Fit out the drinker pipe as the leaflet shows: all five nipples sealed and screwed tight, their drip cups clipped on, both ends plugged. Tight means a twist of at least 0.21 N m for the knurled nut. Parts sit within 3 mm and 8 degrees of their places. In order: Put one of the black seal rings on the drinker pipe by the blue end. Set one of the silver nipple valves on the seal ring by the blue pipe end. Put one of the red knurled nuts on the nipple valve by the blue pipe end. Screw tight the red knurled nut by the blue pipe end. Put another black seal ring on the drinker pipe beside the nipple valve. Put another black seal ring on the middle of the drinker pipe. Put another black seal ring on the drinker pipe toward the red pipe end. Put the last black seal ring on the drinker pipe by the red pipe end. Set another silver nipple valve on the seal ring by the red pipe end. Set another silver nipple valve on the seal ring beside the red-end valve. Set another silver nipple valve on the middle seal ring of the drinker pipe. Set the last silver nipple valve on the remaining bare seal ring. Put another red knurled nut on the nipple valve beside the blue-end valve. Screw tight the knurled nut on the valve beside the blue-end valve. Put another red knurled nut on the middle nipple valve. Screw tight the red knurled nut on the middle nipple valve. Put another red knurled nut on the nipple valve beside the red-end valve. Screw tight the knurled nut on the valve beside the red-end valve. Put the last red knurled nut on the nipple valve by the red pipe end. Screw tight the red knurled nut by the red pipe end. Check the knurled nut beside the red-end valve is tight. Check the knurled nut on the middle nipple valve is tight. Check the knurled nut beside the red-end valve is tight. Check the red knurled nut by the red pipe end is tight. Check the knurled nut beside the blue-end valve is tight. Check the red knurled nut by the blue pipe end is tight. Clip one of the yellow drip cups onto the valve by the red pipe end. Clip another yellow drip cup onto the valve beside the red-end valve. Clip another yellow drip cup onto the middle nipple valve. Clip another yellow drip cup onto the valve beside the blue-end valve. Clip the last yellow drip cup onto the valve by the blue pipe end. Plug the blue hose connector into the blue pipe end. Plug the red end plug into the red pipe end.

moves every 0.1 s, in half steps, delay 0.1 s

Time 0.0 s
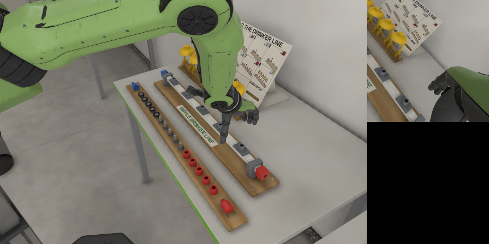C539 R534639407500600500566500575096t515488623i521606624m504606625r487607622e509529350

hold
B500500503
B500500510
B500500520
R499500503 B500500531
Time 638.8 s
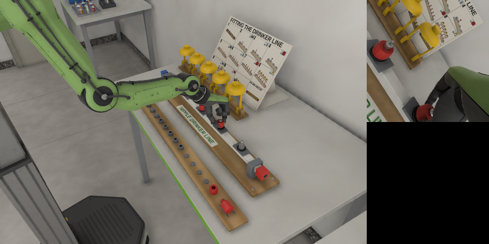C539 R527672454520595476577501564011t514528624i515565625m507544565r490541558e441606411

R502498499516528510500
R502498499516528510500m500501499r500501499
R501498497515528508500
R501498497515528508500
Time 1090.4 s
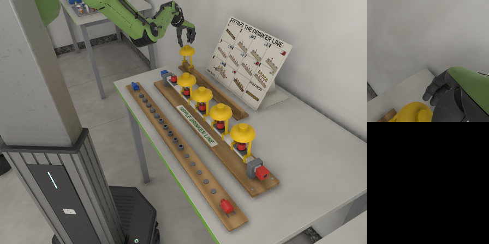C539 R495657596500600501568499573044t515517624i524576625m506576625r490540566e461604506

R505512496
R503512497
R500512500
R500510500
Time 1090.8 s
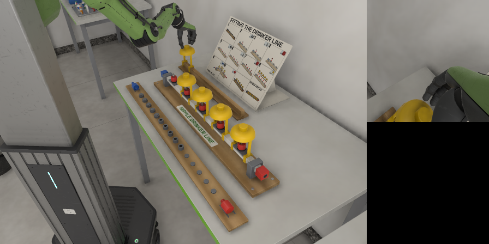C539 R496659596500600501568499573044t515517624i524576625m506576625r490540566e461604506

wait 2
R500500500
hold
Rt500504500i500496500m500496500
Rt500505500i500495500m500495500
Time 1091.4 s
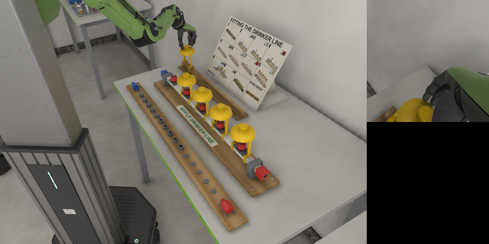C539 R496660596499600501568500573044t515517624i524576625m506576625r490540566e461604506

Ri500495500m500495500
Rt500504500i500495500m500495500
Rt500503500i500495500m500495500
Rt500503500i500495500m500495500
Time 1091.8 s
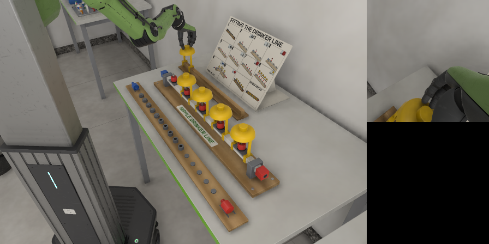C539 R496660596499600501568500573032t516523624i524569625m506569625r490540566e461604506

Rt499504500i500495500m500495500
Rt499504500i500495500m500495500
Rt500504500i500495500m500495500
Rt500499500i500495500m501500500
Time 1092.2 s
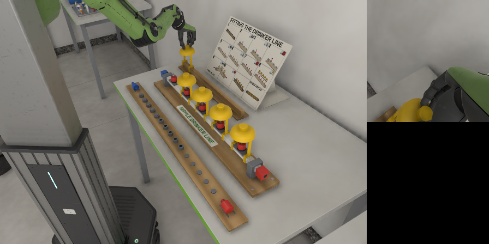C539 R496660596499600501568499573023t515526624i524563626m506564626r490540566e461604506

Rt500503499i499499499m500499499
Rt501510498i499497499m500496498r500500499
Rt501515496i499496498m499494497r500500497
Rt501511498m500495499
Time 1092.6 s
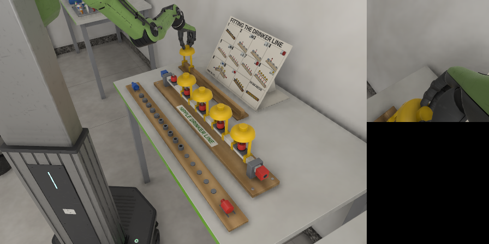C539 R496660596499600501568500573021t515527624i524562625m506564625r490540565e461604506

Rr500500497
Ri499495499m500494498r500500497
hold
R500498500r500501497
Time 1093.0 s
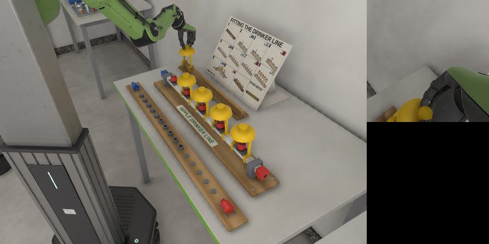C539 R496660596499600501568500573021t515527624i524562625m506563625r490540561e461604506

R500492500t501511497
R500486500497500499500r500501497
R498480501t501512497i499495498
R499476503r500501498
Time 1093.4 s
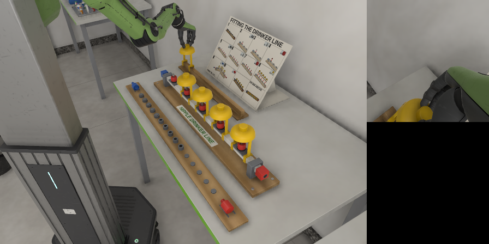C539 R496658596500600500568500573021t515527624i524562625m506563625r490541558e461604506

R499470503497500499500i499494498m500494498
R499466503t501512497r500501499
R499458503500502500500t501513497r500501499
R501454502500504500500
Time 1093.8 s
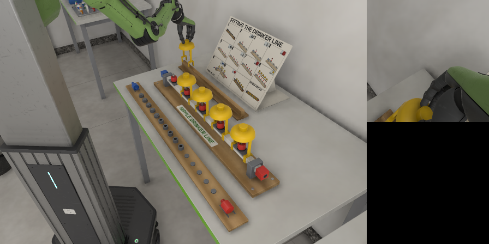C539 R496652596501600499568500573020t515527624i524562625m506563625r490542556e462604507

R502448499503508501500m499493497
R501446497503510501500
R501442496503510501500t501514496
R498438494503510501500
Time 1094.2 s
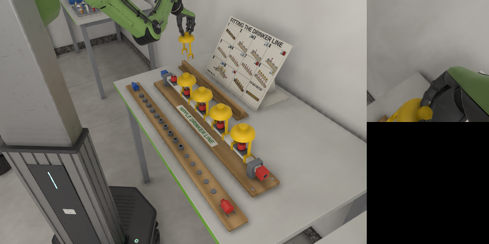C539 R496641596500600501572500569020t515527624i524562625m506563625r490543555e463603507

R491438486503510501500i499493498
R482444474503508501500
R467464456
R455484441
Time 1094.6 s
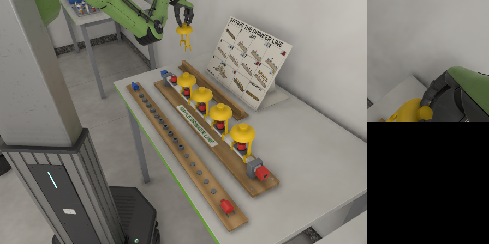C539 R494629592500600503576498564020t515528624i524562625m505563625r490543555e465602505

R448496434498498501500
R447498437498496501500
R448500441500494500500
R449502444500494500500
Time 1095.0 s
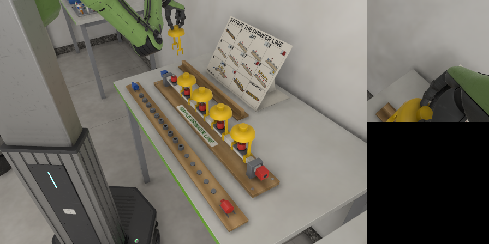C539 R484628579500600503575498566020t515528624i524562625m505563625r490543555e465608495

R452502448498494501500
R456502453498492501500
R460504458498492501500
R464504459500492500500
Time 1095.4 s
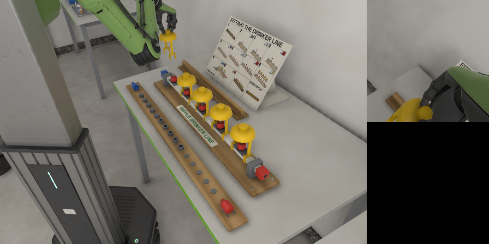C539 R475628569500600503572498570020t515528624i524562625m505563625r490543555e464612485

R468502464500492500500
R469502468500492500500
R472502471498494501500
R477502474498494501500
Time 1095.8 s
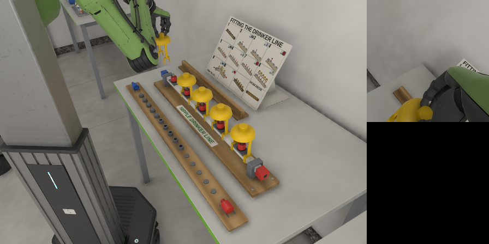C539 R469629561500600503568498573020t515528624i524562625m505563625r490543555e462614477

R480500477500494500500
R483500480t500514496
R490500488500498500500
hold
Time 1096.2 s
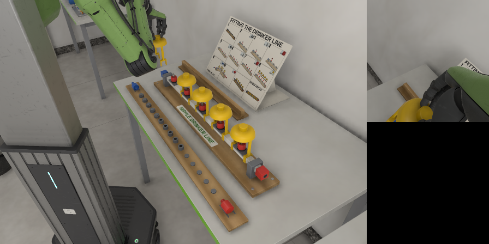C539 R465629556499600503565498576020t515528624i524562625m505563625r490543555e461615472

R498500501
hold
B500500499
R498500501500500500500 B500500489
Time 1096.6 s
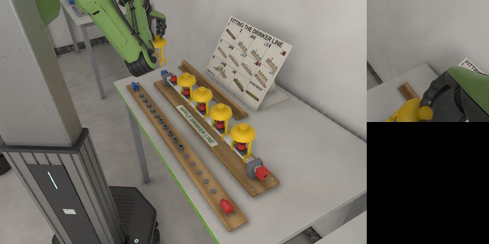C539 R465629556499600503565498576020t514528624i524562625m505563625r490543555e461615472

B500500473
R501500497 B500500458
B500500455
B500500467
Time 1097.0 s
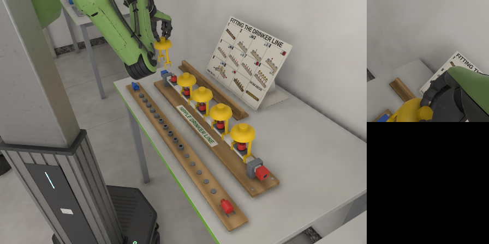C539 R473629549500600502571499570020t514528624i524562625m505563625r490543555e462615467

B500500485
R497500503
hold
R499500503
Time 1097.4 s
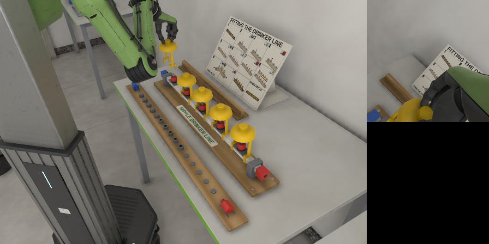C539 R477629545500600503574498567020t514528624i524562625m505563625r490543555e462615461

hold
hold
R506506494495498497500
R511516488490496495500
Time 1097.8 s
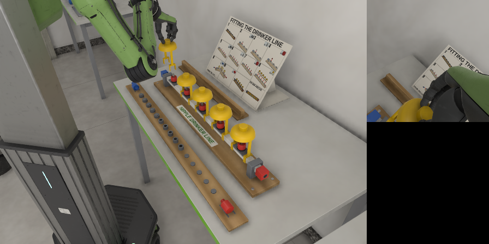C539 R477629545500600503574499567020t514528624i524562625m505563625r490543555e462615462

R514530485490494495500
R514542485492492496500
R509546489
R504546492500496500500
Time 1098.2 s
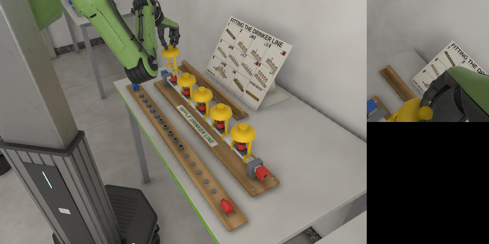C539 R480636542503600496571501571020t514528624i524562625m505563625r490543555e463614459

R501538497503498501500
R501528497504500501500
R501518497
R501514496503500501500
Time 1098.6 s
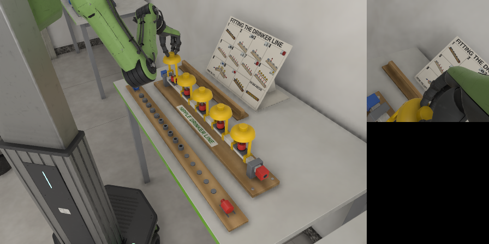C539 R481643541502600498570500571020t514528624i524562625m505563625r490543555e462614454

hold
hold
hold
R500502500
R501504497
